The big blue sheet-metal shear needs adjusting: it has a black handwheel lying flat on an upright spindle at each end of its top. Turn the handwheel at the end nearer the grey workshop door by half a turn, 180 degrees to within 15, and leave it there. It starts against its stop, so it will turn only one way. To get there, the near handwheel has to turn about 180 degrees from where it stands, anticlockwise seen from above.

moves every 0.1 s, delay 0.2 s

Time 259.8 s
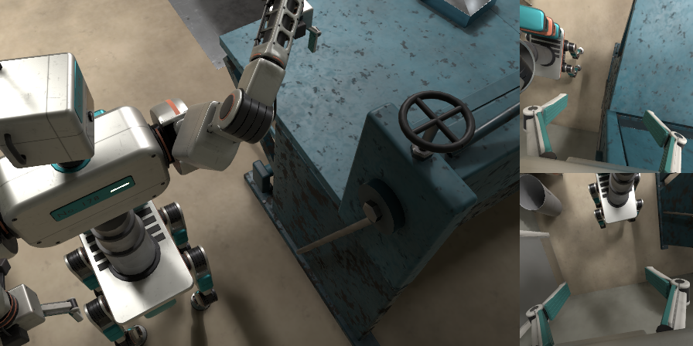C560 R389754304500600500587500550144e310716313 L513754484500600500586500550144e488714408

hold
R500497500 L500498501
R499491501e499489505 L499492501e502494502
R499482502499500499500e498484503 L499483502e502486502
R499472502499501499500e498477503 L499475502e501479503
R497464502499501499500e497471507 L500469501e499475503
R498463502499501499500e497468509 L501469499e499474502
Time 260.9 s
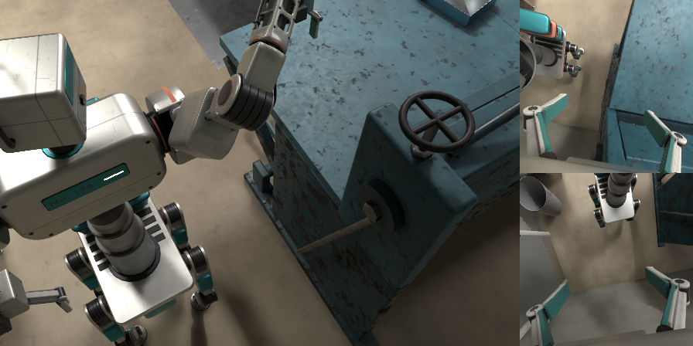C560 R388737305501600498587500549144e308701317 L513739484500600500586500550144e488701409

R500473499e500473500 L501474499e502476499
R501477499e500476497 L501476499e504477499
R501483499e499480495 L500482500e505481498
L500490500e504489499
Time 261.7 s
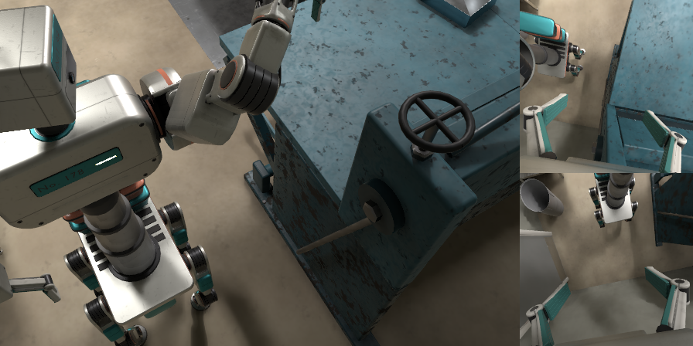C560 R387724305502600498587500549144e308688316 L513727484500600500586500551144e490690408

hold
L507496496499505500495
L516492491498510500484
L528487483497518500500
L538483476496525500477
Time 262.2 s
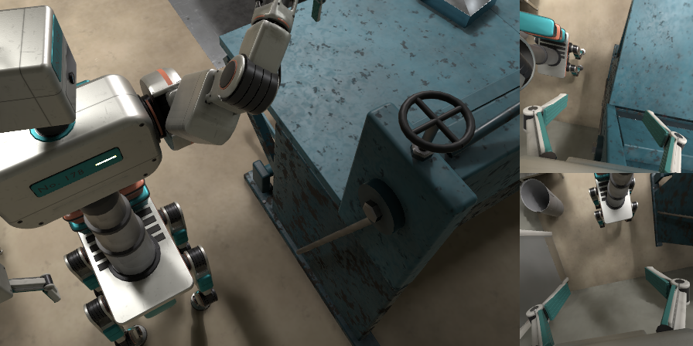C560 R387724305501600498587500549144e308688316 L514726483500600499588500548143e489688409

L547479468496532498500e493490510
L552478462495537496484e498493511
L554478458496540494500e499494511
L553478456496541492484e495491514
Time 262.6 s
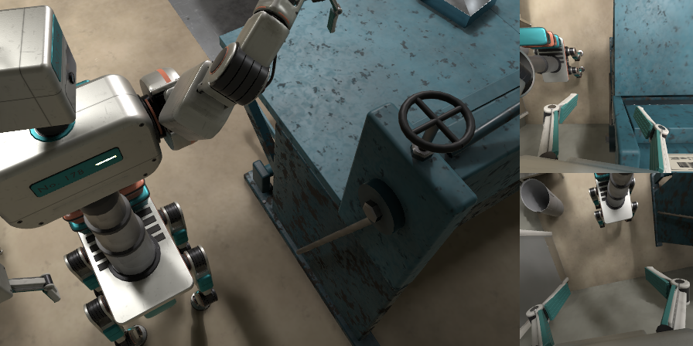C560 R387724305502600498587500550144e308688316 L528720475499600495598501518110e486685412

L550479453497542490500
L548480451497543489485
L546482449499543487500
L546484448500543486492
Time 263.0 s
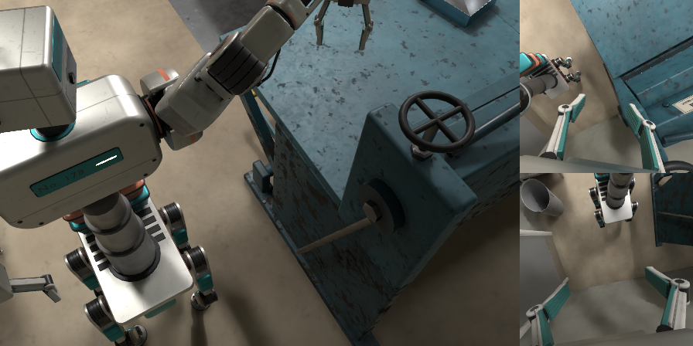C560 R387724305502600498587500550144e308688316 L546712459504599491595493468082e484682417

L544486447502543485500
L541487447503543484500
L539488445505543483500
L539490445507543483500
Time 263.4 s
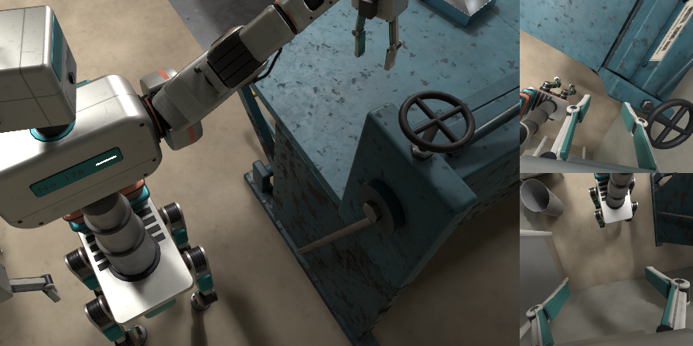C560 R388724305502600498587500550144e308688316 L562707441513598487564482425066e486682418

L539493444508542483500
L537496446509539484500
L533498453509534486500
L528499461508529488500
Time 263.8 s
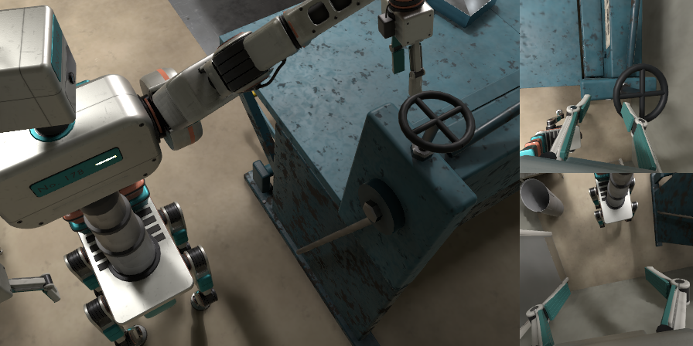C560 R387724305502600498587500550144e308688316 L575703422525596486514482403066e489685416

L522499470506522490500
L516500479505516493500
L510501488503509495500
hold
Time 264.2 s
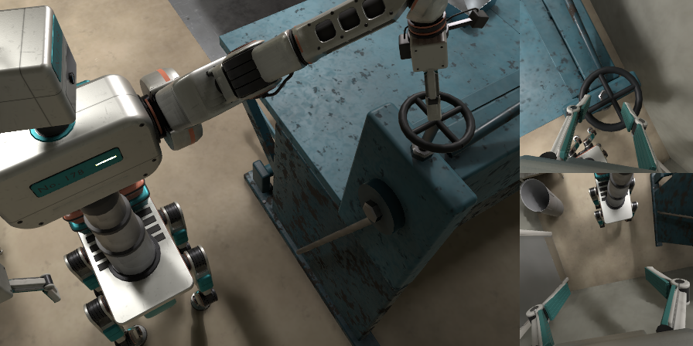C560 R388724305502600498587500550144e308688316 L585703408532594486479492402066e493688415

hold
hold
hold
L498502500500500501500
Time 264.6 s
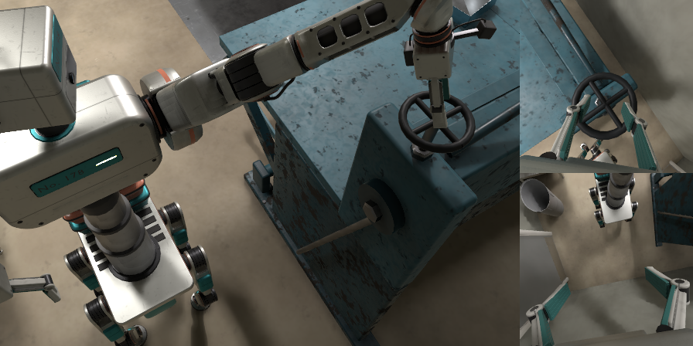C560 R387724305502600498587500549144e308688316 L586703406535593486474495404066e493688414

L496505500501499503500
L495508499502499504500
L497512499502499505500
L501517498503499506500
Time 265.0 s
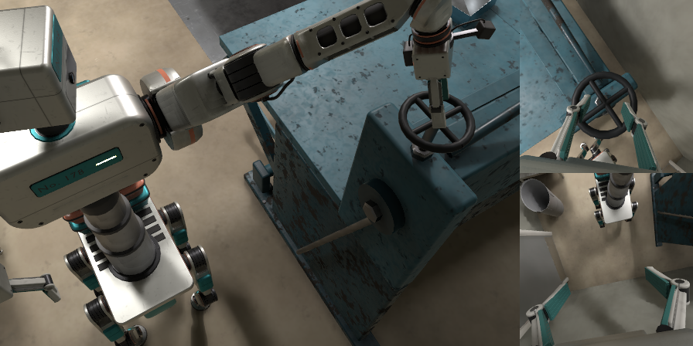C560 R387724305501600498587500550144e308688316 L586704406533593486474495404066e493689414

L504521497504499508500
L506523497505500508500
L507522498504500508492
L505518499503500506500
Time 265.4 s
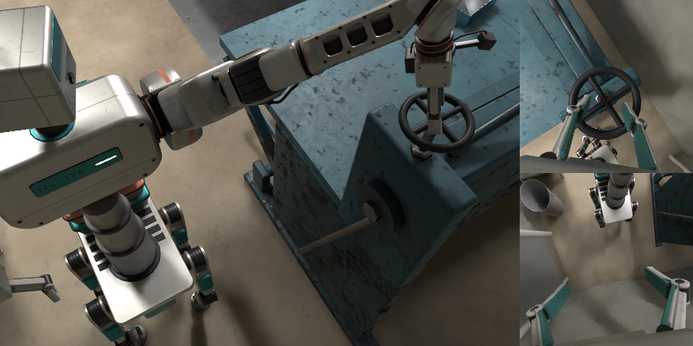C560 R387724305502600498587500550144e308688316 L586710405526596491476497403066e499692415

L503513500502500505500
hold
L500503500501500501500
hold
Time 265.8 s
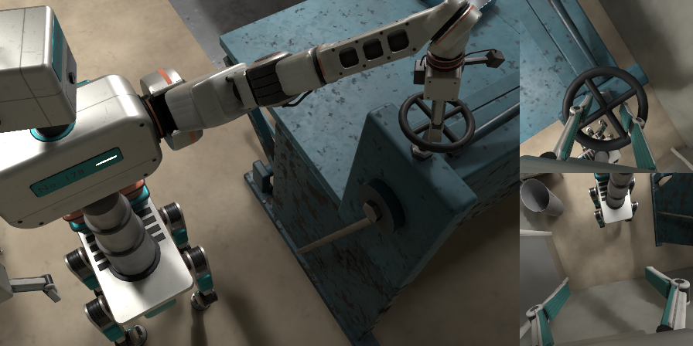C560 R388724305502600498587500550144e308688316 L588716405519598494476499403058e505697418

L499500500500500500460
L500500500500500500460
L500500500500500500460
hold
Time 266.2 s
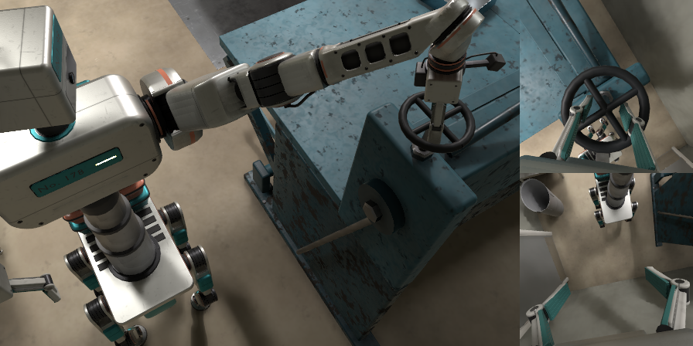C560 R387724305502600498587500550144e308688316 L587716405518598495476500403058e505697417

L500500499500500500460
L500500499500500500490
L500500499499498500490
L499500499498491500490
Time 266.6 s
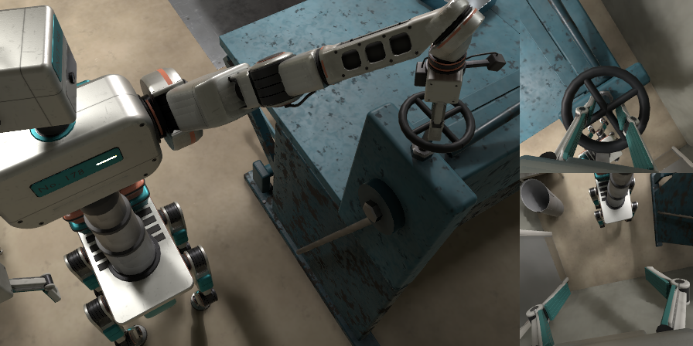C560 R388724305501600498587500550144e308688316 L588716405518598495475500403042e505697418

L499500499496482501500
L499500499493467502500
L499500499490453502500
L499500499488444502500
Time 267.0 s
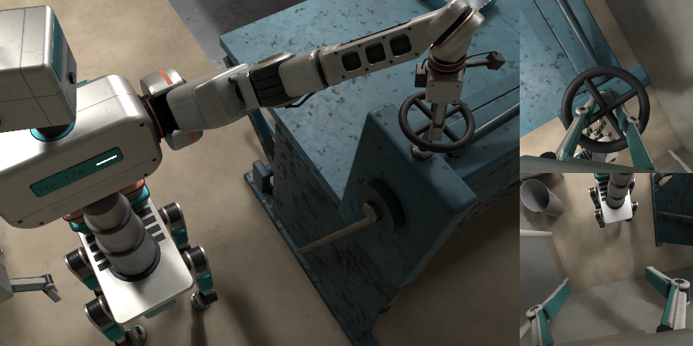C560 R388724305501600498587500550144e308688316 L588716405518598497488499401042e505698417

L499499499487440502500
L499499499487439502500
L499499500487439502500
L499498499488439502500
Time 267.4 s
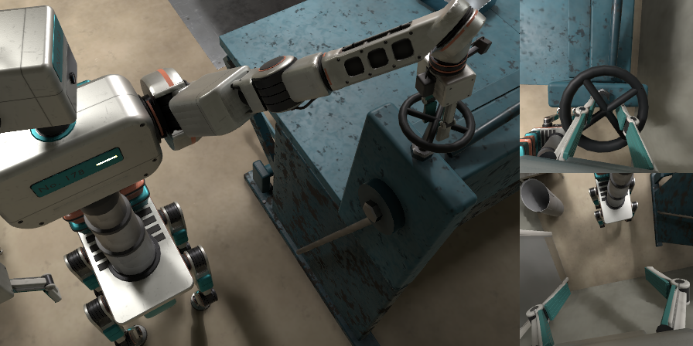C560 R388724305501600498587500550144e308688316 L587717405518598496551488415042e507700416

L499498499488439502500e500502495
L499498500488439503500
L499498500488439503500e500498502
L499499500488439504500
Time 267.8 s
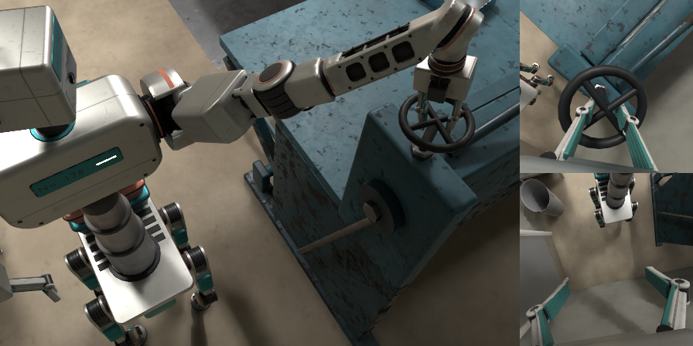C560 R388724305501600498587500550144e308688316 L587717405519598495594480473041e507701414

L499499499487439504500e501498505
L499499499487439504500
L499499499487440504500e501498506
L499499499487445504500
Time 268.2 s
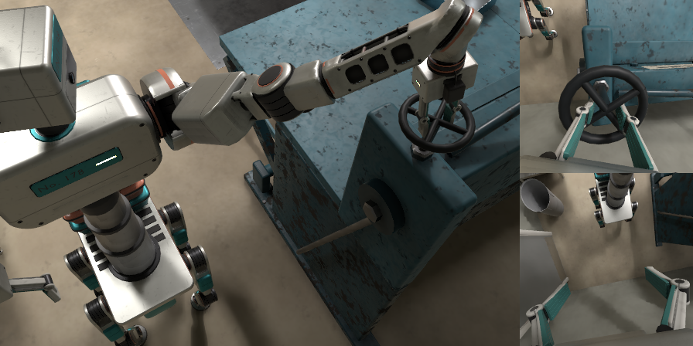C560 R388724305501600498587500549144e308688316 L587716405520598496587484546042e507702413

L499499499488452503500e501497507
L499500499490463503500
L499500499492473502500
L499500499494484501500
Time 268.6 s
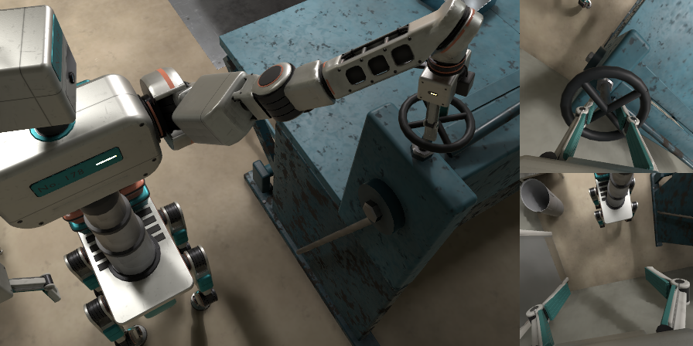C560 R388724305502600498587500550144e308688316 L587716404519598498542494591043e507701414

hold
hold
hold
Re499496505 L499500500500500500500
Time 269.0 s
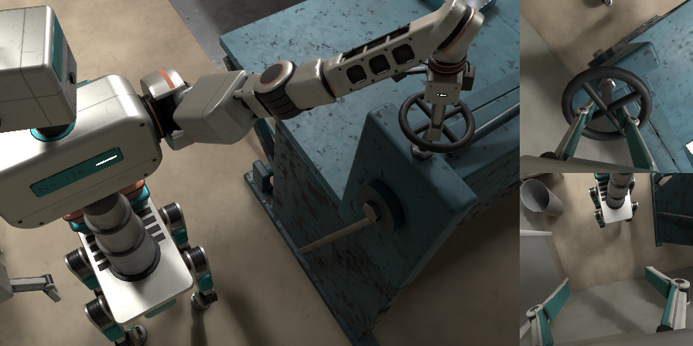C560 R388724305501600498587500550144e308688316 L588716404519598497525498597042e508702415

hold
hold
hold
L499500500500500500524
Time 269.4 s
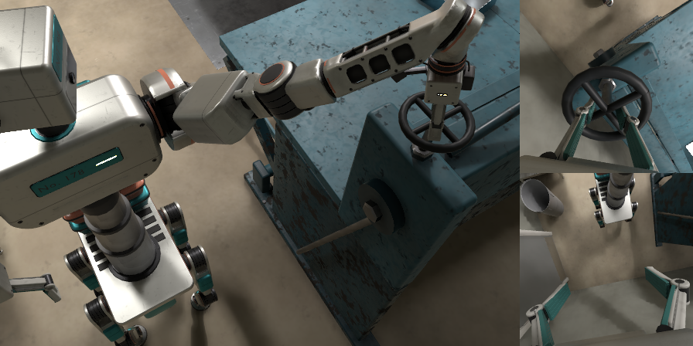C560 R388724305501600498587500549144e308687318 L588716404519598497525498597042e508702415

hold
hold
hold
hold
hold
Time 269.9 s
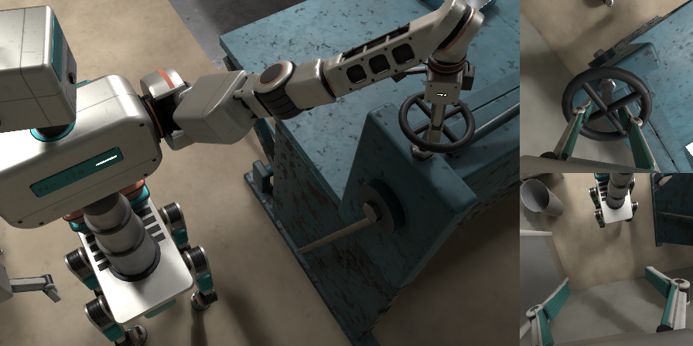C560 R387724305501600498587500549144e308687318 L587716404519598497525498597066e508702415

L501500501
L499495501498500498500
L498489500496500496500
L495482501495500494500e482488488
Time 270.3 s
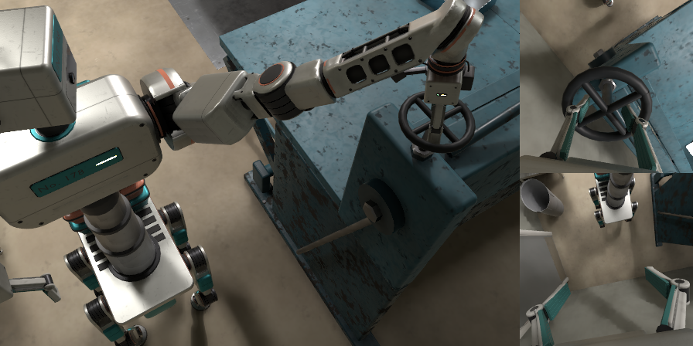C560 R388724305501600498587500550144e308687318 L587716404519598497525498597067e507702414

L493476502494500492500e478485487
L489473506494500491500e473484484
L485473511495500491540
L480478519496500492540
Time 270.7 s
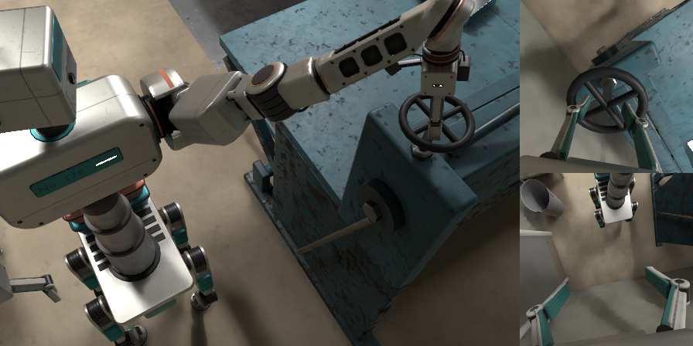C560 R388724305501600498587500550144e308687318 L586710405526596490525503597067e500697410

L476483528498500495540
L471489538499500498540e479491490
L468494545500500500540e487495493
L470498545500500500539e490497495
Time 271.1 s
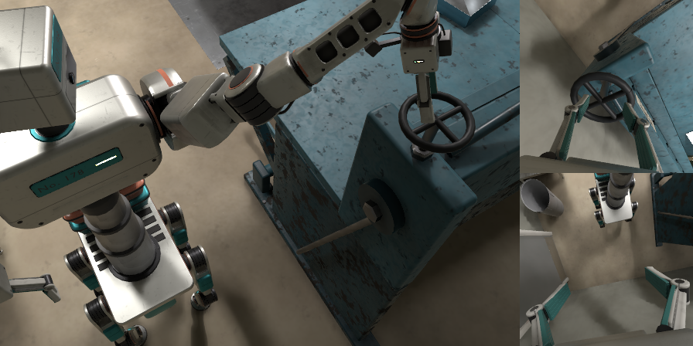C560 R387724305501600498587500550144e308687318 L579702412535593485525506597092e491692404

L473500539e491495498
L482500527
L490500514
hold
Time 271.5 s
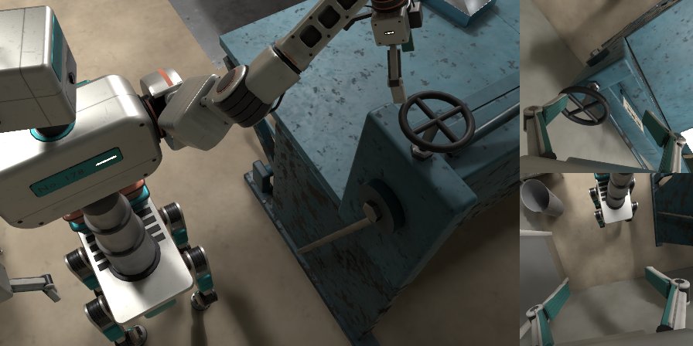C560 R388724305501600498587500550144e308687318 L568701427536592485526506596143e487691403

hold
hold
hold
hold
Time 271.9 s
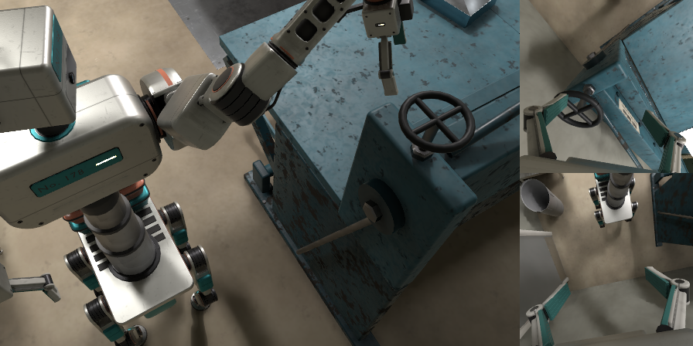C560 R388724305501600498587500550144e308687318 L567701429535592485526506597143e487691403

hold
hold
hold
hold
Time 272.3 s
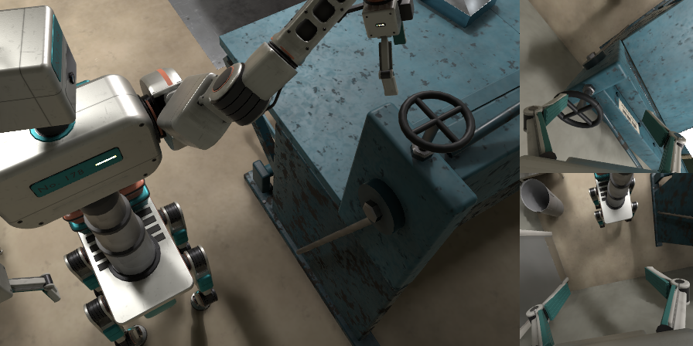C560 R388724305501600498587500550144e308687318 L567701429535593485525506597143e487691403

hold
hold
hold
hold
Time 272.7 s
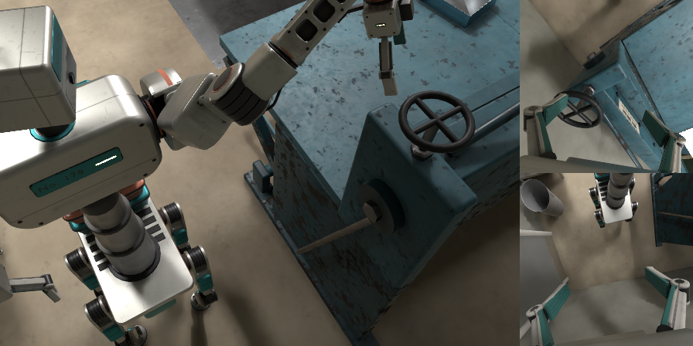C560 R387724305502600498587500550144e308687318 L567701429535593485525506597143e487691403

hold
hold
hold
hold
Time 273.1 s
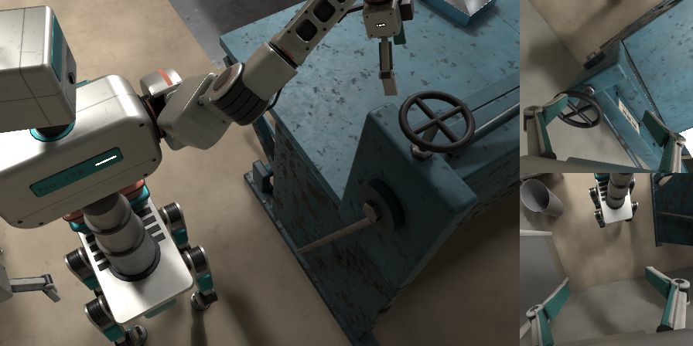C560 R388724305501600498587500550144e308687318 L567701429535593485525506597143e487691403

done
